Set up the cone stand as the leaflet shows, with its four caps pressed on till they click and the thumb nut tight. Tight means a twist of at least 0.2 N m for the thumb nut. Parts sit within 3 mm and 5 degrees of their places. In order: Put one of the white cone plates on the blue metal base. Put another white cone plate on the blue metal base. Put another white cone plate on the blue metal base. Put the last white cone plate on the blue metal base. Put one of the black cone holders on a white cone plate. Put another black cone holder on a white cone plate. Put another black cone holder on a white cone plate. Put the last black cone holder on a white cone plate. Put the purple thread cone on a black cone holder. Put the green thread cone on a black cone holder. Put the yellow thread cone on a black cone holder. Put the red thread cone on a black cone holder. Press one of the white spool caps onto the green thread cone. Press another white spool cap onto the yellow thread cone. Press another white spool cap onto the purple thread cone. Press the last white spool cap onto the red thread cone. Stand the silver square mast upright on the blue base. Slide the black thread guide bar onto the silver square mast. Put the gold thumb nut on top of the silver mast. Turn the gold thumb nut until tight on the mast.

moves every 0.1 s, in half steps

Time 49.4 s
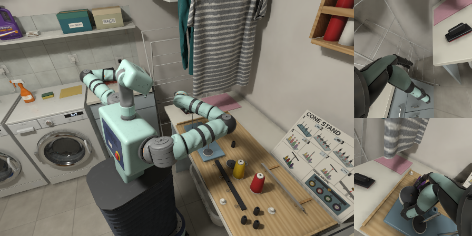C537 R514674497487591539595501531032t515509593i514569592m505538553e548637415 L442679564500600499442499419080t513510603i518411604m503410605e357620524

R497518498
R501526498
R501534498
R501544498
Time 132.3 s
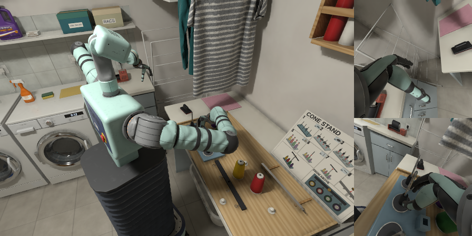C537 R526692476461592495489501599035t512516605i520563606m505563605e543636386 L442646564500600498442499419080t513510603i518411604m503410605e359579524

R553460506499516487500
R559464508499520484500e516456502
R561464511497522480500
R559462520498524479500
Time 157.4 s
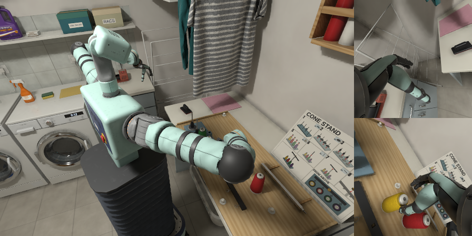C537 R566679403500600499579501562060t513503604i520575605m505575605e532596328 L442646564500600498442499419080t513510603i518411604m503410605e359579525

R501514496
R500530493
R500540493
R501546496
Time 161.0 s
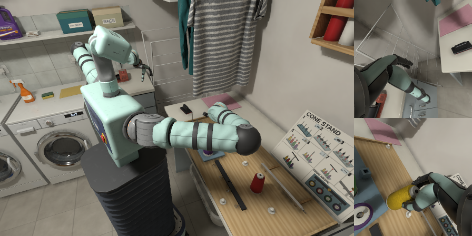C537 R555670442500600499579501562037t513514605i520565606m505564605e546603355 L442646564500600499442499419080t513510603i518411604m503410605e359579524

R460456587e517492586
R455456583e512486587
R447458580
R444456578
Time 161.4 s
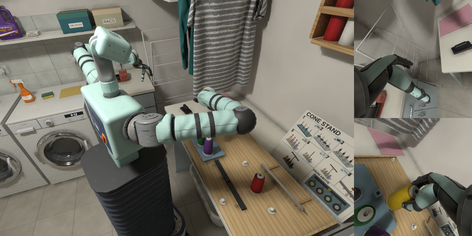C537 R544661461500600499579501562037t513514605i520565606m505564605e549600374 L442646564500600499442499419080t513510603i518411604m503410605e359580524

R438456576
R436458572
R434460571
R433462570
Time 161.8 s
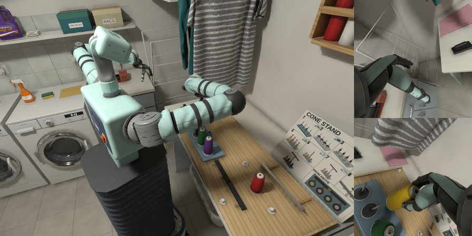C537 R532653476500600499579501562037t513514605i520565606m505564605e546595395 L442646564500600499442499419080t513510603i518411604m503410605e359580524

R431466569
R429474568
R434488561
R456510537503498500500
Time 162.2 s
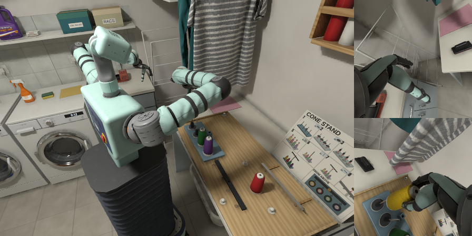C537 R515649493500600498579501562037t513514605i520565606m505564605e537591414 L442646565500600498442499419080t513510603i518411604m503410605e359580524

R480526515
R493518503
hold
hold
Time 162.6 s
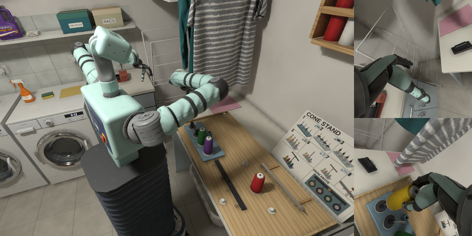C537 R514653495500600499578500562037t513514605i520565606m505564605e536594417 L442646564500600498442499419080t513510603i518411604m503410605e359580524

hold
hold
hold
R501498496
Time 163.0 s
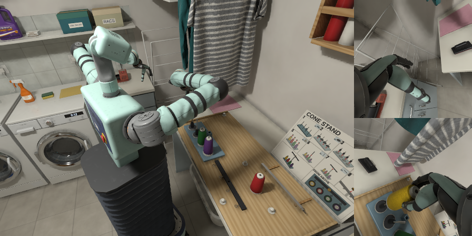C537 R514653495500600499578500562037t513514605i520565606m505564605e536594417 L442646564500600498442499419080t513510603i518411604m503410605e359579524

R502498494
hold
R501496496500502500500
hold
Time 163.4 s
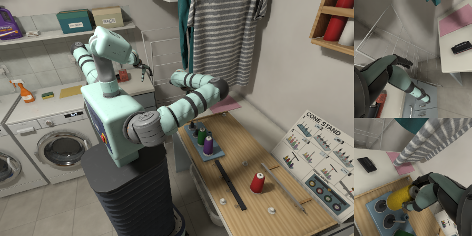C537 R514653494500600499579500561037t513514605i520565606m505564605e536594417 L442646564500600498442499419080t513510603i518411604m503410605e359580524

Rt502518496
R497496498
R496496502
hold
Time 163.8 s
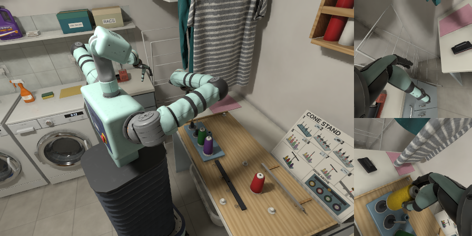C537 R514653495500600499579500561037t513514604i520565606m505564605e536594417 L442646564500600498442499419080t513510603i518411604m503410605e359580524

R498500499
R498504496
R501504496
R501506496
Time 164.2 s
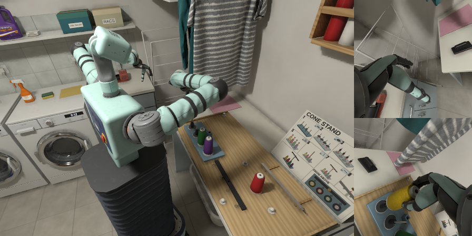C537 R514654495500600499579500561037t513514604i520565606m505564605e536595418 L442646564500600498442499419080t513510603i518411604m503410605e359580524

R500510497
R498520496
R498532496
R500544497
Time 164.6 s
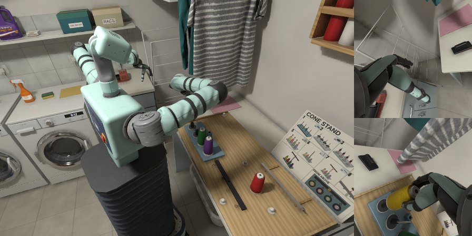C537 R514661495500600499579500561037t513514604i520565606m505564605e536598418 L442646564500600498442499419080t513510603i518411604m503410605e359580524

R500554497
R500562497
R500564497
R498562496
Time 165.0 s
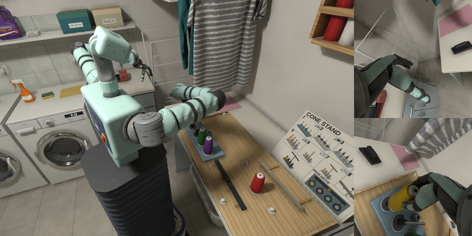C537 R514675495500600499579500561037t513514604i520565606m505564605e535607420 L442646564500600498442499419080t513510603i518411604m503410605e359580524

R497558498
R497546498
R498532496
R498518496
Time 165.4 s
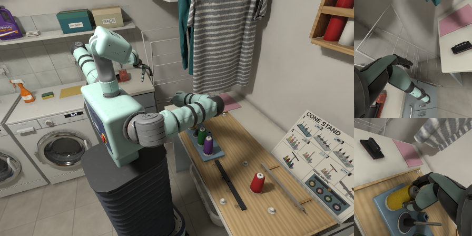C537 R514685495500600499579500561037t512515604i520565606m505564605e534615420 L442646564500600498442499419080t513510603i518411604m503410605e359579524

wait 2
Rt502512498i500493499m500494499
Rt500504500i500498500m500498500
Rt500499500i500501500m500501500
Rt500499500i500501500m500501500
Rt500498500i500502500m500502500
Rt500498500i500502500m500502500
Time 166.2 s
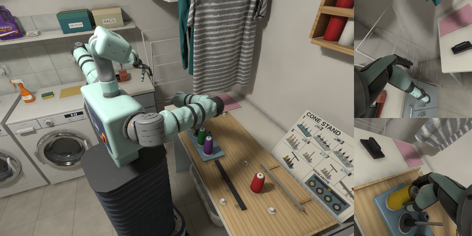C537 R514685495500600499579500561042t512512605i520567606m505566606e534616420 L442646564500600498442499419080t513510603i518411604m503410605e359580524

Rt500493500i500506500m500506500
R500498497t501491500i500509500m500510500
Ri500507500m500508500
hold
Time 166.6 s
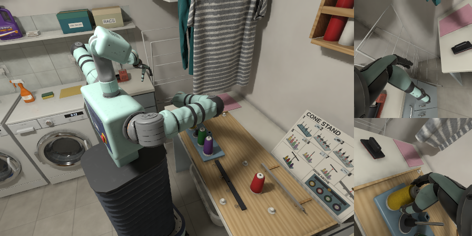C537 R514686495500600499579500561059t513504605i520576606m505575606e534616420 L442646564500600498442499419080t513510603i518411604m503410605e359580524

R500492497
R500470497
R501448496
R505438486
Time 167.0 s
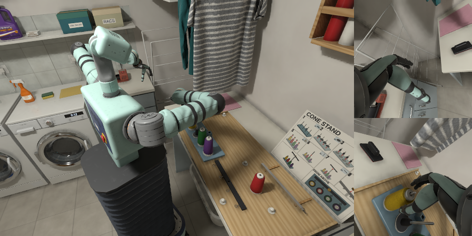C537 R514680495500600499579500562060t513503605i520576606m505576606e535612420 L442646564500600498442499419080t513510603i518411604m503410605e359580524

R512434477
R525446461
R537460445
R546474425500502500500
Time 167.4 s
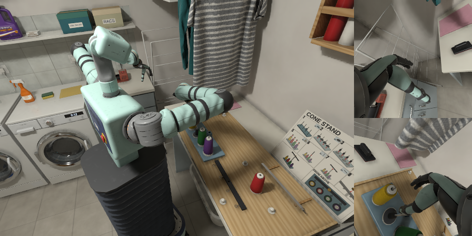C537 R520668485500600500579500561060t513503605i520576606m505576606e541604411 L442646564500600498442499419080t513510603i518411604m503410605e359580524

R551484411500504500500e534476418
R555492406497504500500
R555500406497504500500
R556506408499506502500
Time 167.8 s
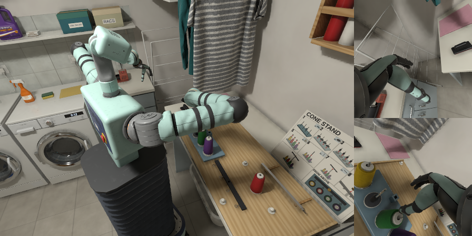C537 R532667465500600500581500559060t513503605i520576606m505576606e548600390 L442646564500600498442499419080t513510603i518411604m503410605e359579524

R555510409499506502500
R552512407498504499500
R553512405498504499500
R555512406500506500500
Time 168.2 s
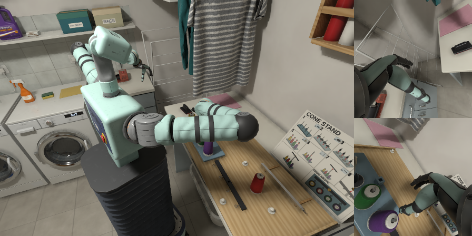C537 R543670448500600500583500557060t513503605i520576606m505576606e549601367 L442646564500600498442499419080t513510603i518411604m503410605e359579524

R556512408500506500500
R555512406498506499500e475486408
R555512406e469484416
R556512408500504500500e464486423
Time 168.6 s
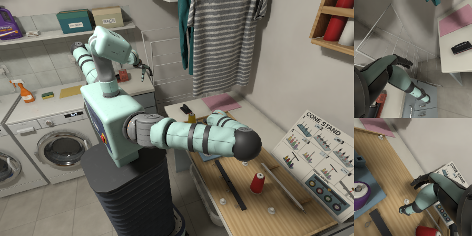C537 R557673425500600499585500553060t513503605i520576606m505576606e543598346 L442646564500600498442499419080t513510603i518411604m503410605e359579524

R556512408500506500500e462484429
R554512408500506500500e463484442
R552510410500504500500
R554510411500504500500
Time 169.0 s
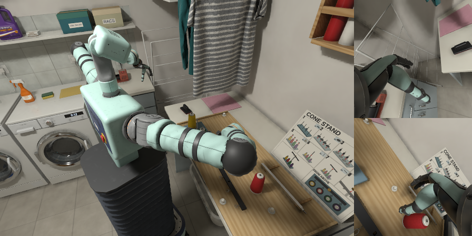C537 R569676404500600500587500550060t513503605i520576606m505576606e534595332 L442646564500600498442499419080t513510603i518411604m503410605e359579524

R554508411500504500500
R552508414500504500500
R550508420498504499500
R539506435
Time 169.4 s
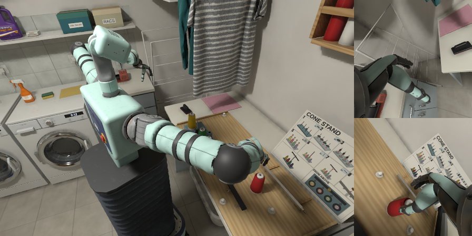C537 R579679388500600499588500548060t513503605i520576606m505576606e528592325 L442646564500600498442499419080t513510603i518411604m503410605e359579525

R525504454500502500500
R514498478
R502496494
hold
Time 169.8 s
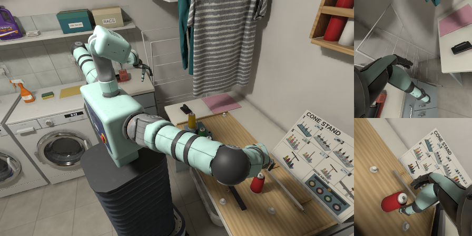C537 R583679382500600500588501547060t513503605i520576606m505576606e527592323 L442646564500600499442499419080t513510603i518411604m503410605e359579525

hold
hold
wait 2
R499498502
hold
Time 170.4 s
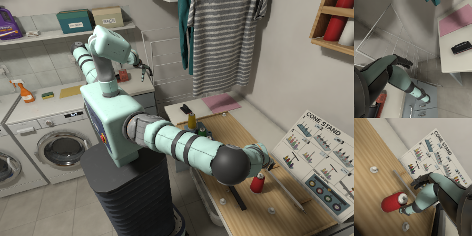C537 R583680382500600499588500547060t513503605i520576606m505576606e527592324 L442646564500600499442499419080t513510603i518411604m503410605e359579525

hold
R498498499
R497512498
R495528497
R498540496
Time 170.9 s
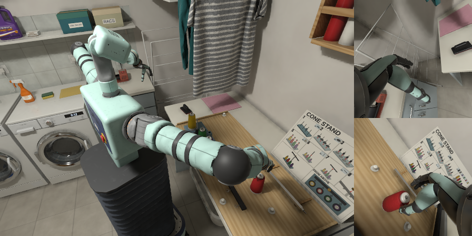C537 R583683382500600499588500547060t513503605i520576606m505576606e528594324 L442646564500600498442499419080t513510603i518411604m503410605e359579525

R500546497
R500538497
R500524497
R498510499
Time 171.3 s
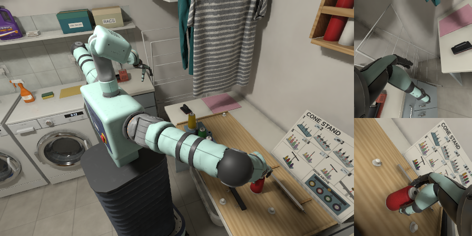C537 R583692382500600499588501547060t513503605i520576606m505576606e531598326 L442646564500600498442499419080t513510603i518411604m503410605e359579525

hold
R498496499
hold
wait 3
R500496497
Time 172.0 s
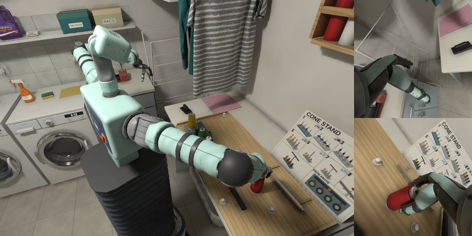C537 R583692382500600499588501547060t513503605i520576606m505576606e531599326 L442646564500600498442499419080t513510603i518411604m503410605e359579525

hold
R498496499
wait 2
Rt500505500i500497500m500495500
R497496500
Rt500505500i500497500m500495500
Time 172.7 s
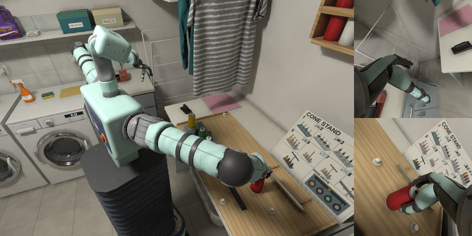C537 R583692382500600499588501547055t513506605i520574606m505572606e531599326 L442646564500600499442499419080t513510603i518411604m503410605e359579525

Rt500504500i500497500m500495500
Rt500504500i500497500m500495500
Rt500504500i500497500m500495500
Rt500504500i500496500m500495500
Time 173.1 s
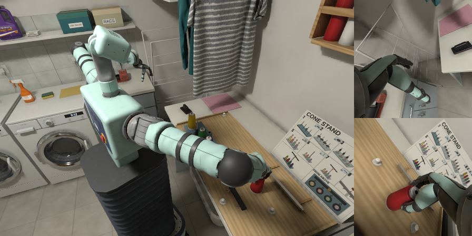C537 R583692382500600499588500547046t513510605i520571606m505567606e531599326 L442646564500600499442499419080t513510603i518411604m503410605e359579525

Rt500504500i500496500m500494500
Rt500504500i500496500m500494500
Rt500499500i500495500m500500499
Ri500494500
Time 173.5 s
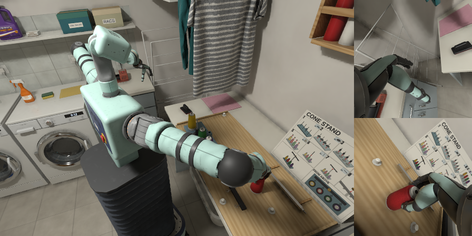C537 R583692382500600499588500547041t513511605i520566606m505564606e531599326 L442646564500600498442499419080t513510603i518411604m503410605e359579525

Ri500494500
Rt500506499i499498499m500497499
Rt501514498i499497499m500493499
Rt501520496i499494498m500491498
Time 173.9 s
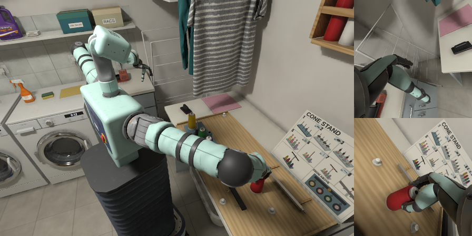C537 R583692382500600499588501547039t513512604i520564605m505563605e531599326 L442646564500600498442499419080t513510603i518411604m503410605e359579525

R497490500t501519497i499492498
R496480502t500513499i499493499m500493499
R491468516
R483456542
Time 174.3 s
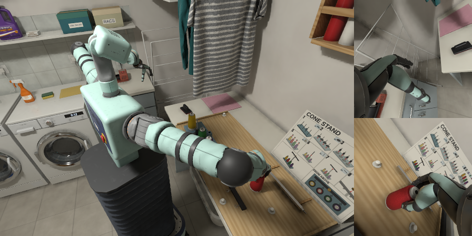C537 R583689383500600499588500547038t513512605i520564605m505562605e530597326 L442646564500600499442499419080t513510603i518411604m503410605e359579525

R473450565t501515497i499492499m500492498
R469448578t501517497e515488523
R468452586t501519496i499491498m500491497
R468458586
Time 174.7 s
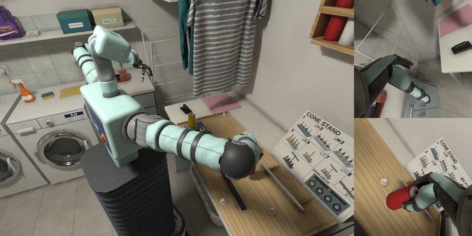C537 R577679400500600499588500547037t513513605i520564605m505562605e533595330 L442646564500600499442499419080t513510603i518411604m503410605e359579525

R467462584
R464462585
R458462586
R455460586
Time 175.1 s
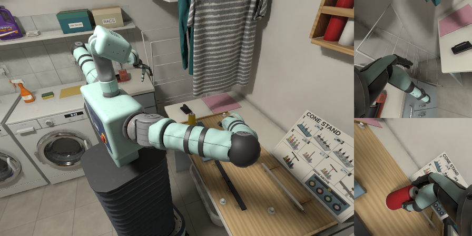C537 R569671419500600499588500547037t513513605i520563605m505562605e540596340 L442646564500600499442499419080t513510603i518411604m503410605e359579524

R452458584
R450460580e525488572
R447462578
R444464575
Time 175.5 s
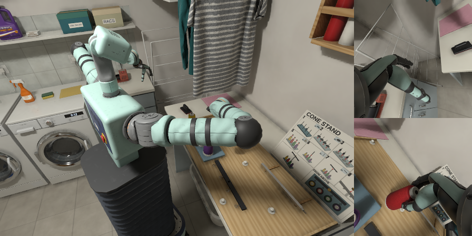C537 R558663438500600499588500547037t513513604i520563605m505562605e546594356 L442646564500600499442499419080t513510603i518411604m503410605e359579524

R440462573
R437460571
R435458567
R433460565
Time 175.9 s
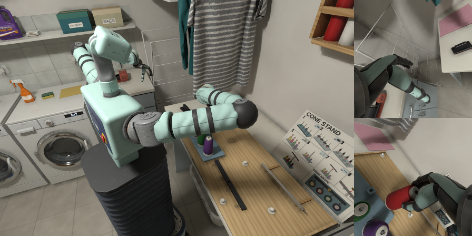C537 R545655454500600499588500547037t513513604i520563605m505562605e548590374 L442646564500600499442499419080t513510603i518411604m503410605e359579524

R432464564
R429466562
R429474562
R433486560
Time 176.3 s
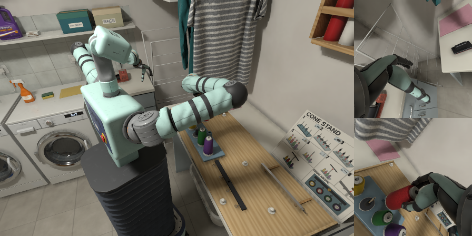C537 R529648469500600499588500547037t513513604i520564605m505562605e544584393 L442646564500600498442499419080t513510603i518411604m503410605e359579524

R446502548
R467520526
R484522508
R496510499
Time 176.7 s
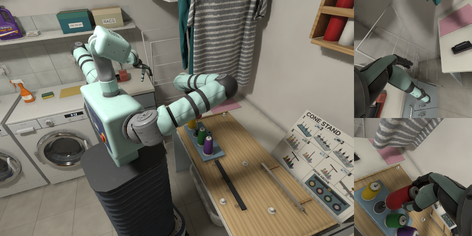C537 R521651477500600499588500547037t513513604i520564605m505562605e541585404 L442646565500600498442499419080t513510603i518411604m503410605e359579524

hold
hold
hold
hold
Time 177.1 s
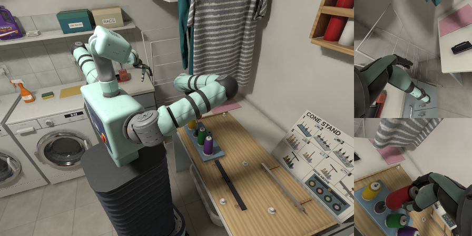C537 R521652477500600499588500547037t513513604i520564605m505562605e541586405 L442646564500600498442499419080t513510603i518411604m503410605e359579524

hold
hold
R499498494
hold
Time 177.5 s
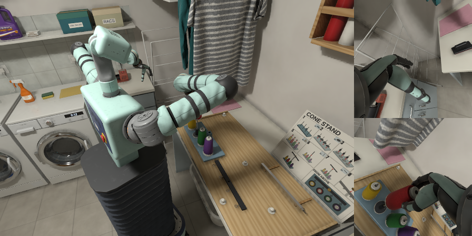C537 R521652477500600499588500547037t513513604i520564605m505562605e541586405 L442646564500600498442499419080t513510603i518411604m503410605e359579524

hold
hold
R500496493
R500498490
R499500492
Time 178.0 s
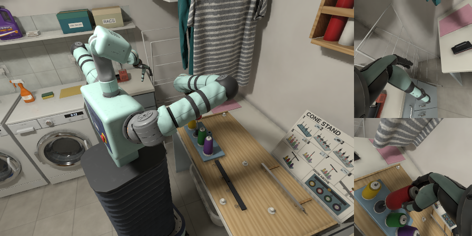C537 R521652476500600499588500547037t513513604i520564605m505562605e541586404 L442646564500600498442499419080t513510603i518411604m503410605e359579524

R498502496
R500504497i500492499m500490497
R500506497
R500508497
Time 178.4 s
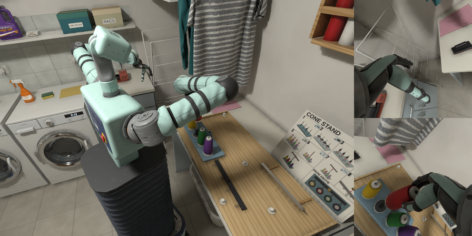C537 R521654476500600499588500547037t513513604i521564605m505562605e541587404 L442646564500600498442499419080t513510603i518411604m503410605e359579524

R500512497
R500524497
R498536496
R498548496
